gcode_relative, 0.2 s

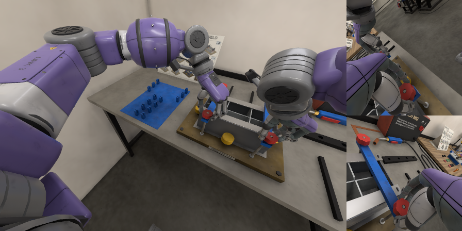R 491 -101 146, 0 0 -100, 56 -83 0, 34, tips 16 22 124, 25 69 126, 7 71 126, -10 43 56. L 490 93 145, 1 1 -100, 21 98 1, 33, tips 15 -22 124, 24 -70 126, 5 -70 126, -10 -42 56. Base. Camera 171 42 437, 60 36 -71, 52 -85 0

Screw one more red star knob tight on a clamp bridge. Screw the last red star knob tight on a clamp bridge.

T1 G91 G1 X-1.3 Y0.6 Z-0.3 A-0.1 B0.1 C20.5 S42.8
T1 M100 (thumb) -0.9 -2.9 0.0
T1 M100 (index) -0.9 7.5 -0.3
T1 M100 (middle) 0.0 3.4 -0.4
T1 M100 (ring) 0.0 -2.6 5.0
T2 G91 G1 X-0.5 Y0.2 Z0.3 A-0.2 B-0.1 C20.7 S41.9
T2 M100 (thumb) -0.1 1.2 0.0
T2 M100 (index) 0.3 -6.1 -0.9
T2 M100 (middle) -0.2 -4.0 -0.1
T2 M100 (ring) 0.0 0.9 4.5
